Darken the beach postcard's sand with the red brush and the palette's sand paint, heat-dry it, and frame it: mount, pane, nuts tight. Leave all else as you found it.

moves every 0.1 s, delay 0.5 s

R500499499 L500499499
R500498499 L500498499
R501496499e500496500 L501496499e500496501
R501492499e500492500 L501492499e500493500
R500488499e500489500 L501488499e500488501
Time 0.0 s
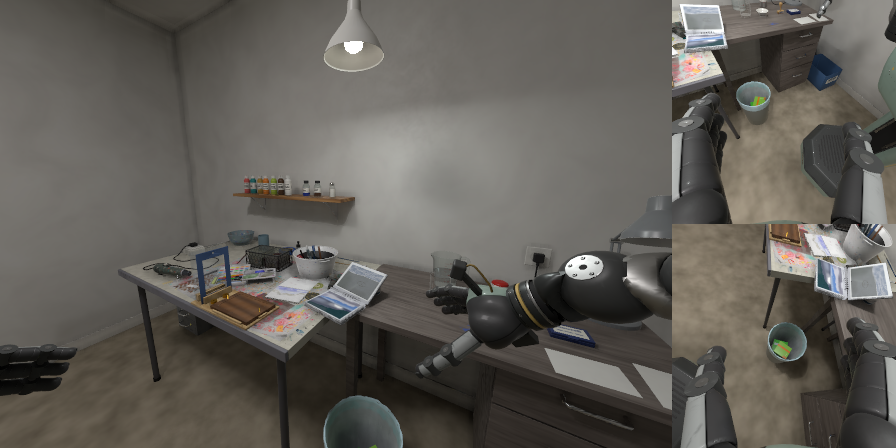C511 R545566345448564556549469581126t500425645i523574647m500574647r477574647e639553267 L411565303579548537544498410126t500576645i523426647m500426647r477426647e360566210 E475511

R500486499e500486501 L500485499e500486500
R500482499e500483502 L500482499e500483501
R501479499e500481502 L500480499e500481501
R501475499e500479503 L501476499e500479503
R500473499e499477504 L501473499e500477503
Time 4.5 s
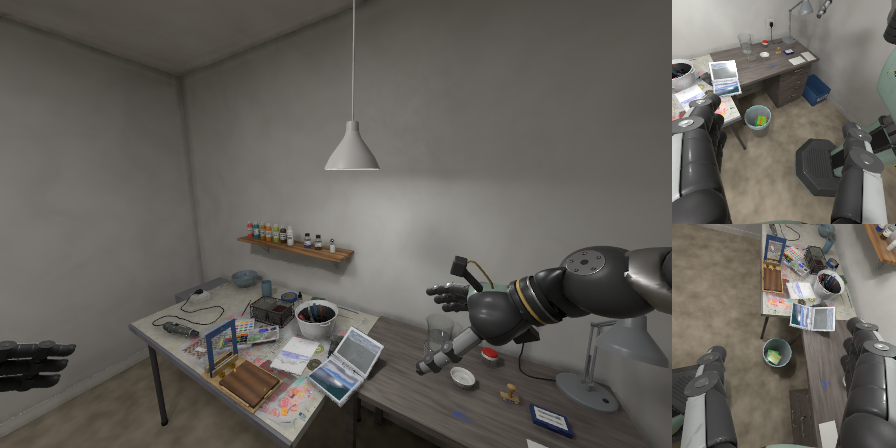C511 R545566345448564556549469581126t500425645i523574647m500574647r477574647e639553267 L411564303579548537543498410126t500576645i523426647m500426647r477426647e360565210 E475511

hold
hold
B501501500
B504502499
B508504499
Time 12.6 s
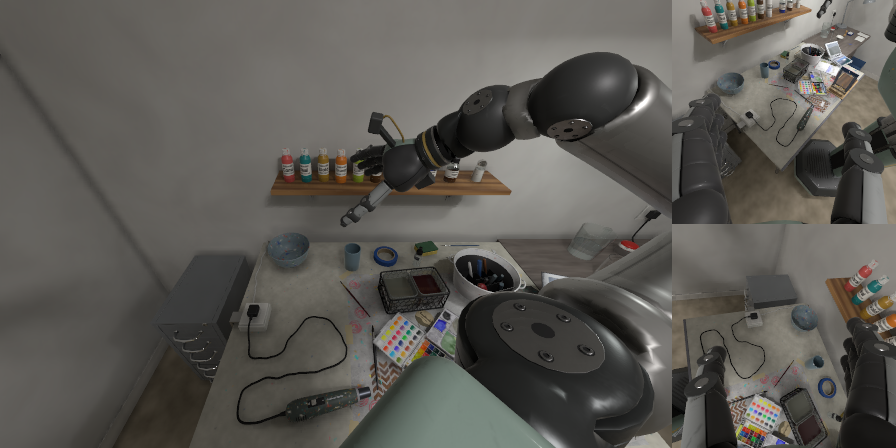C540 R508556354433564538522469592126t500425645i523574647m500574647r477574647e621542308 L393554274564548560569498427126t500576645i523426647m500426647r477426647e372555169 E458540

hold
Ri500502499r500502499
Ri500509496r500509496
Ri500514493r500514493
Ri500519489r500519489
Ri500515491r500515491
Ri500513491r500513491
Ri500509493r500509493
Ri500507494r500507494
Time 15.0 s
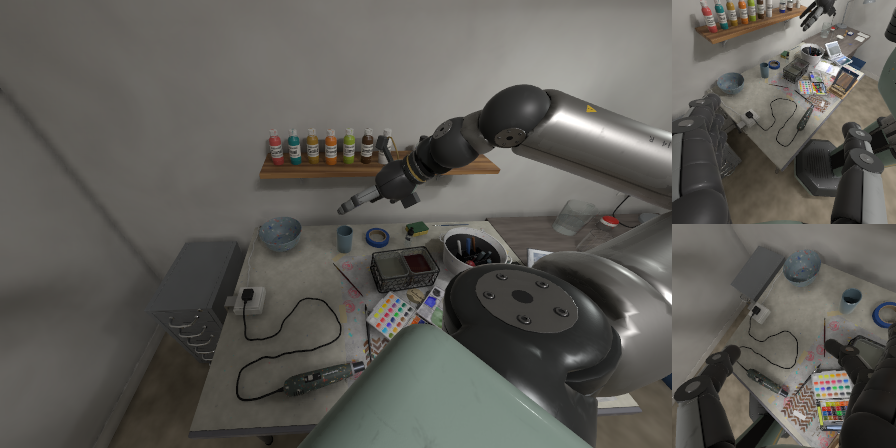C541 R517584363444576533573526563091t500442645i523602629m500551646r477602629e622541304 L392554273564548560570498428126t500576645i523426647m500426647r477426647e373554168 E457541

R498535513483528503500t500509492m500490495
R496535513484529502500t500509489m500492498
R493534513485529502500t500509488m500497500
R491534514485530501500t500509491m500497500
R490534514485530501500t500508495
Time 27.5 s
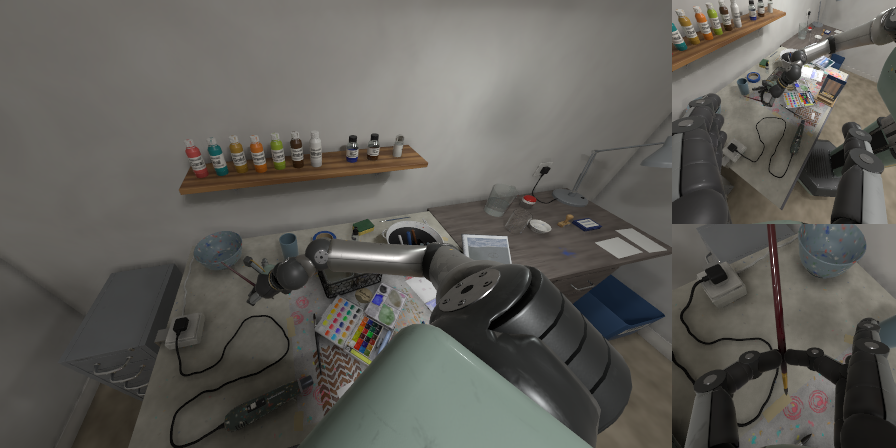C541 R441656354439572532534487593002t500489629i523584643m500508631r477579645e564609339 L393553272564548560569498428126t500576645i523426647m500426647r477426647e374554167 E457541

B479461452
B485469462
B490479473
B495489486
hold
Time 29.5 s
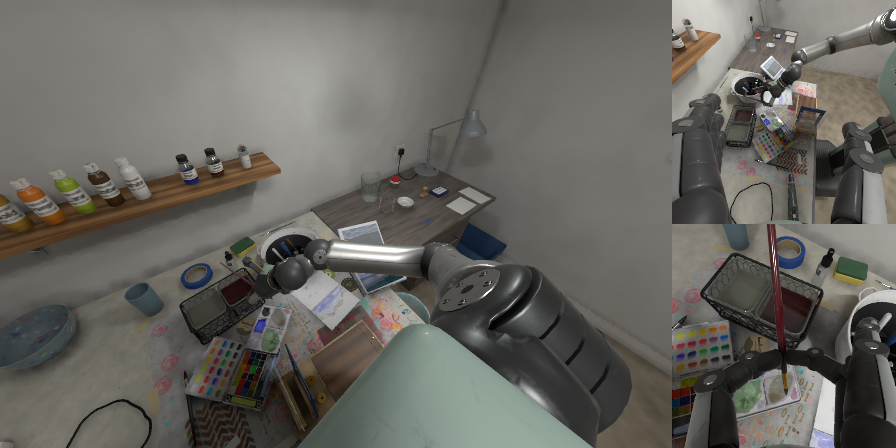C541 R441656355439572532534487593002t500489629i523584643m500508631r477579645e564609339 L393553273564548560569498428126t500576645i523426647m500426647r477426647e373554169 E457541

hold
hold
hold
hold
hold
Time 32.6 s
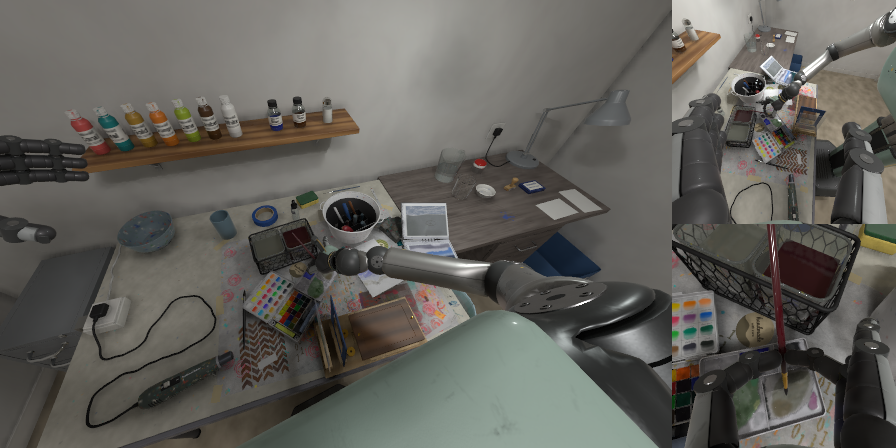C549 R483680366451572550561487578002t500489629i523584643m500508631r477579645e594614308 L412551307580548537543498410126t500576645i523426647m500426647r477426647e360552214 E476549

R500500498
R499500497
R500501497
R501501497
R503501498
R505500500
R505500502
R503500503
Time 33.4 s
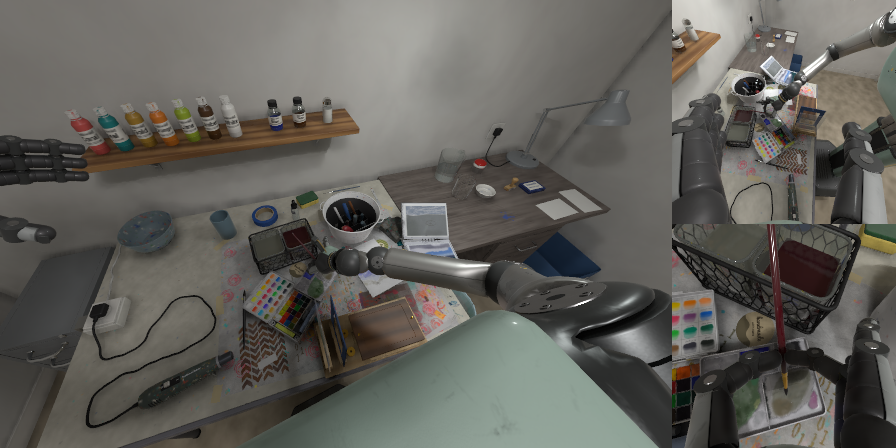C549 R483680365451572550561487578002t500489629i523584643m500508631r477579645e594614308 L412551307580548537543498410126t500576645i523426647m500426647r477426647e360552214 E476549

R500500504
R498499503
R497499501
R496500499
R497500497
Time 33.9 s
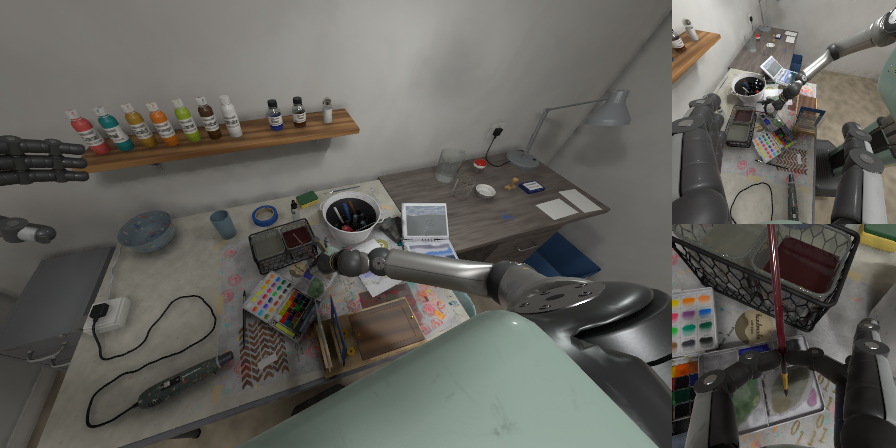C549 R485681366451572550561487578002t500489629i523584643m500508631r477579645e595614308 L412551307580548537543498410126t500576645i523426647m500426647r477426647e360552214 E476549

R499499496
R501499495
R503500495
R505500497
R505500499
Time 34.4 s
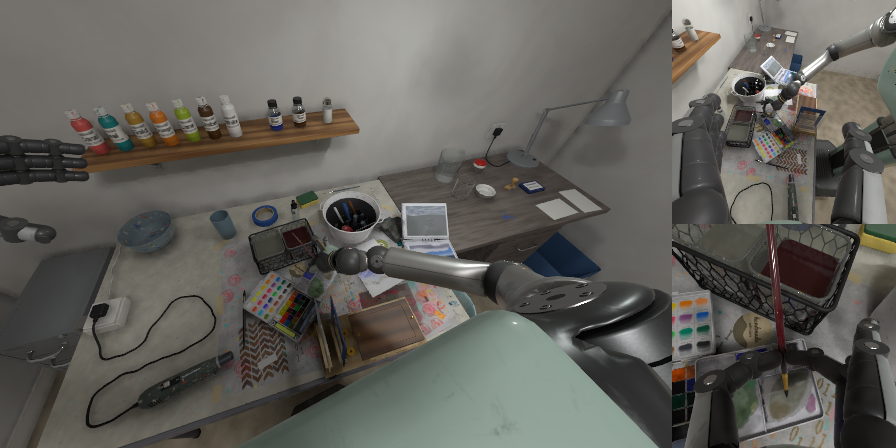C549 R483681367451572549561487578002t500489629i523584643m500508631r477579645e593614308 L412551307580548537543498410126t500576645i523426647m500426647r477426647e360552214 E476549

R505500502
R503500504e499497504
R501500504
R498500503
R496500501
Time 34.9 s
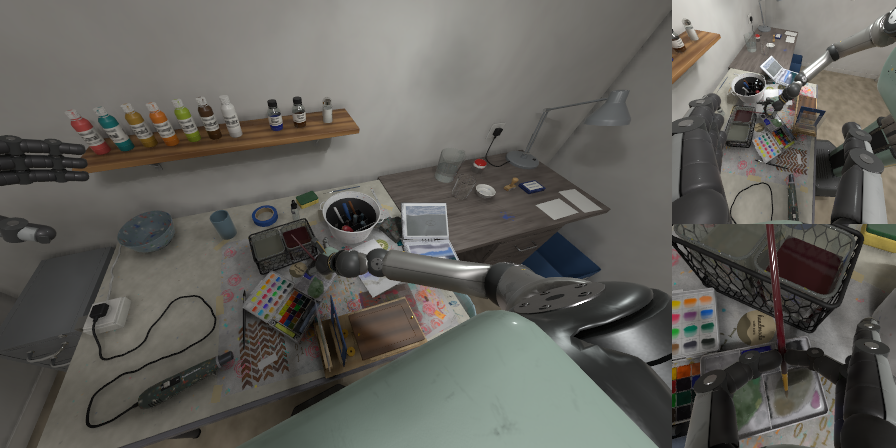C549 R484681365451572550561487578001t500489629i523584643m500508631r477579645e594614307 L412551307580548537543498410126t500576645i523426647m500426647r477426647e360552214 E476549

R496499500
R497499499
R498500498
hold
hold
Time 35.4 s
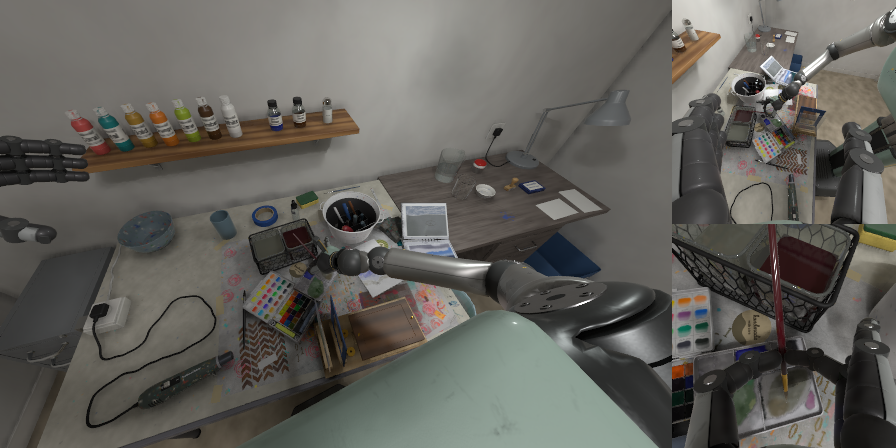C549 R484682367451572549561487578001t500489629i523584643m500508631r477579645e593614308 L412551307580548537543498410126t500576645i523426647m500426647r477426647e360552214 E476549

hold
hold
R501492499
R501483499
R503476499
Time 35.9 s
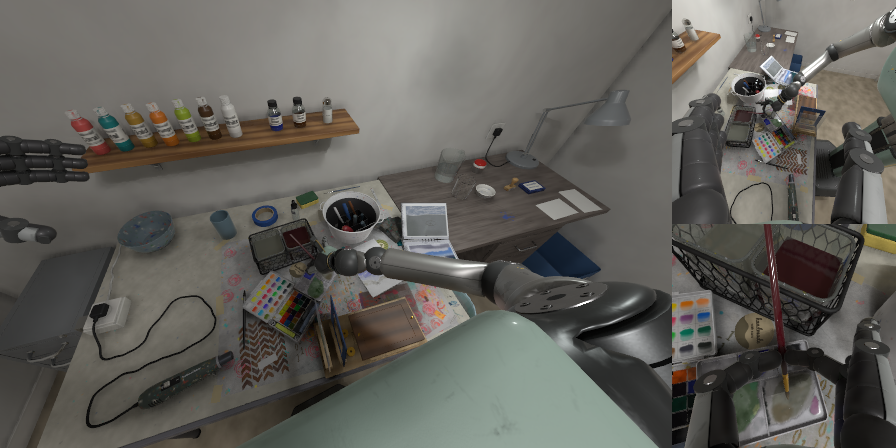C549 R482682366452572550561487578002t500489629i523584643m500508631r477579645e593614308 L412551307580548537543498410126t500576645i523426647m500426647r477426647e360552214 E476549

R507475498500499500500
R518479494498495501500
R530486490497492501500e530474501
R539491488497490501500e537467499
R542495486496489501500
R544498485496488502500
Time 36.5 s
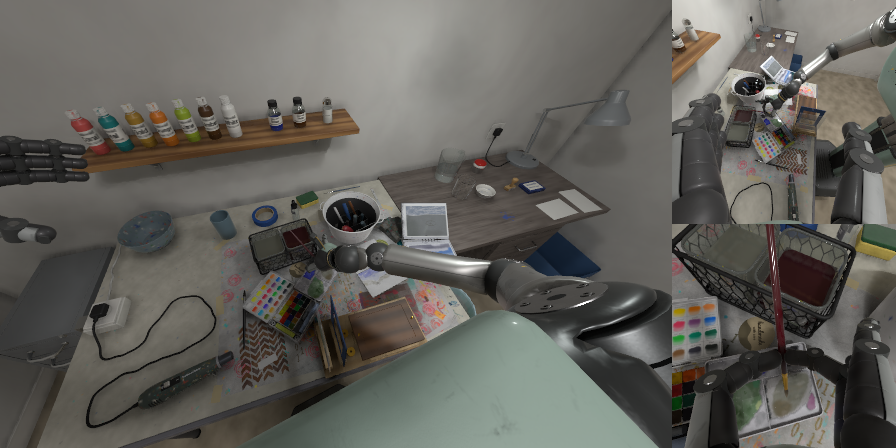C549 R483674366451572549561487578001t500489629i523584643m500508631r477579645e596612309 L412551307580548537543498410126t500576645i523426647m500426647r477426647e360552214 E476549

R543501486496488502500
R543505486496489501500
R543507486496489501500
R535506489497491501500
R526504492498493501500
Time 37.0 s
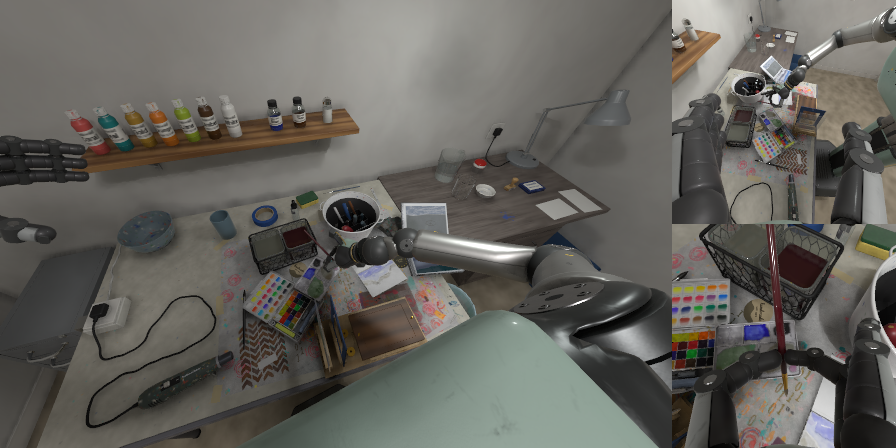C549 R501668360443574537547493588001t500489629i523584643m500508631r477579645e614594307 L412551307580548537543498410126t500576645i523426647m500426647r477426647e360552214 E476549

R514502495
hold
R500500499
hold
hold
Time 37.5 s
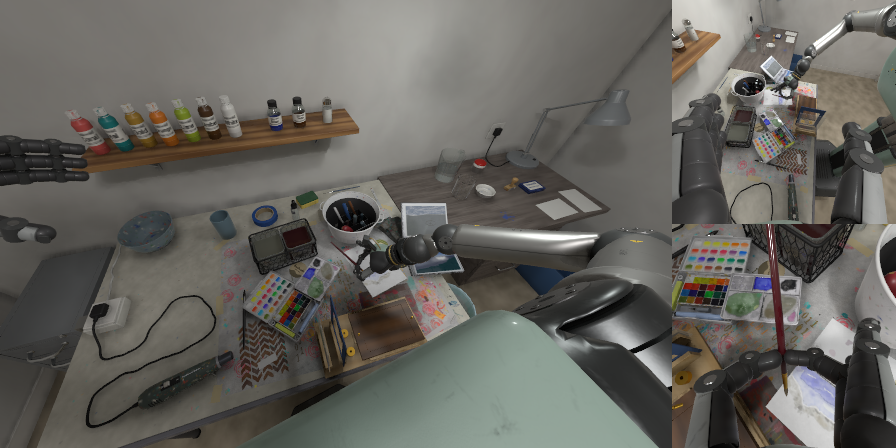C549 R522671354436574521530499595001t500489629i523584643m500508631r477579645e625579303 L412551307580548537543498410126t500576645i523426647m500426647r477426647e360552214 E476549

hold
hold
R499500499
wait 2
R501499499
hold
R500502499
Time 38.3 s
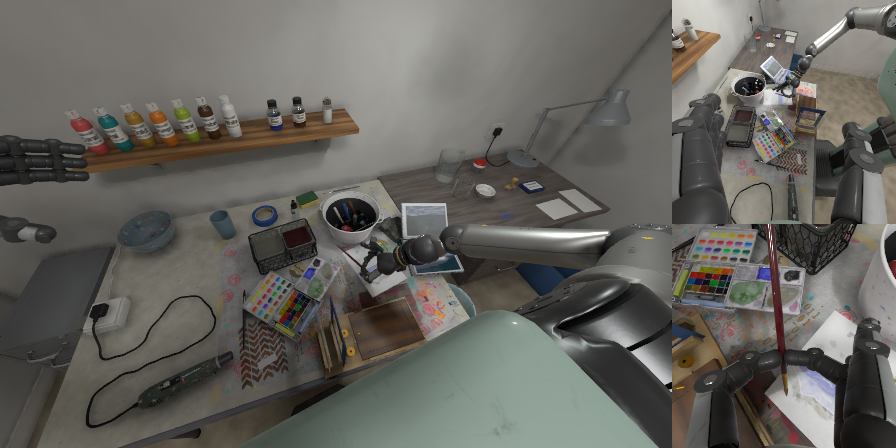C549 R524672353435574519528500596001t500489629i523585643m500508631r477579645e625579303 L412551307580548537543498410126t500576645i523426647m500426647r477426647e360552214 E476549

R498508499
R496514498
R494519498
R494520499
R496518499
R498513499
R499509499
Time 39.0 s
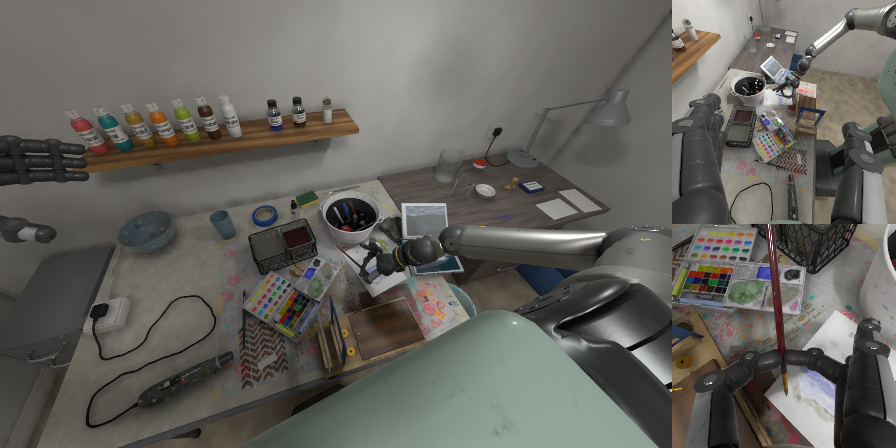C549 R523674353435574519528500596001t500489629i523585643m500508631r477579645e624582303 L412551307580548537543498410126t500576645i523426647m500426647r477426647e360552214 E476549

R500507499500500499500
R501506499
hold
R501501499
R500500499
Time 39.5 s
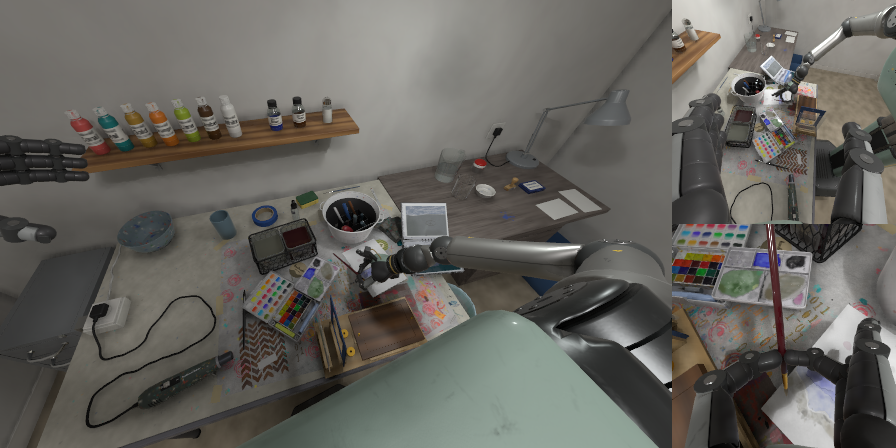C549 R521684352435574519528500596001t500489629i523585643m500508631r477579645e621589303 L412551307580548537543498410126t500576645i523426647m500426647r477426647e360552214 E476549

hold
hold
R504499501
R507499503
R510500505
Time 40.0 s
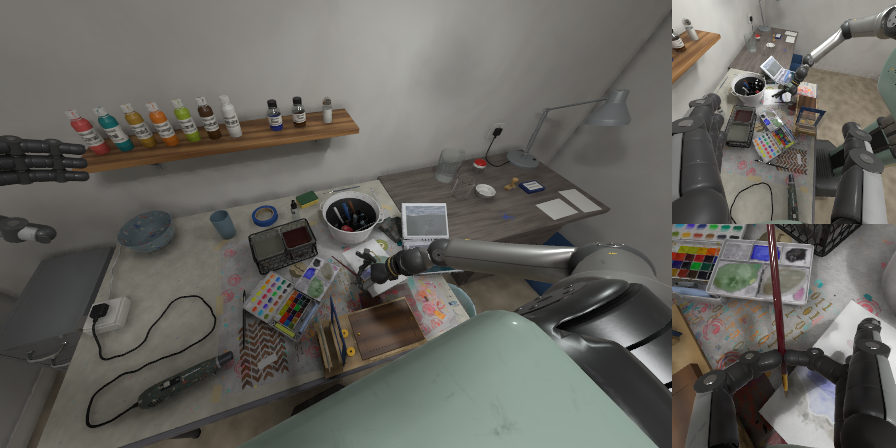C549 R521686352436575519528500596001t500489629i523585643m500508631r477579645e620591303 L412551307580548537543498410126t500576645i523426647m500426647r477426647e360552214 E476549

R512500506
R512499506
R512499505
R513500505
R513500506
